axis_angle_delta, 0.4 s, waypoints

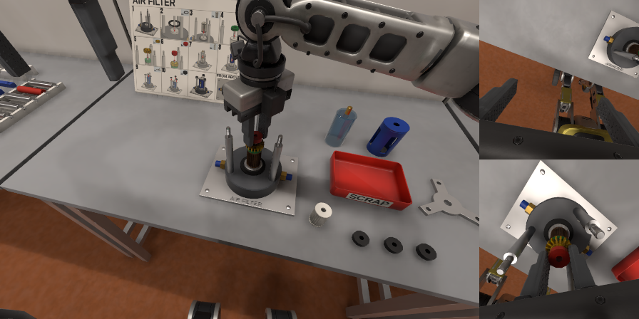R 416 0 143, -1 -1 -100, 68 -74 0, 27. L 331 229 314, 0 0 -100, 0 -100 0, 110. Base. Head 5 50. Camera 117 7 423, 64 6 -77, 9 -100 0

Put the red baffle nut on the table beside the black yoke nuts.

right position: 0.0 0.0 0.2; rotation: 0.00 0.00 -1.00 0.1; gripper: 2.3
base: 0.0 0.0 0.0
head: 0.0 -0.1
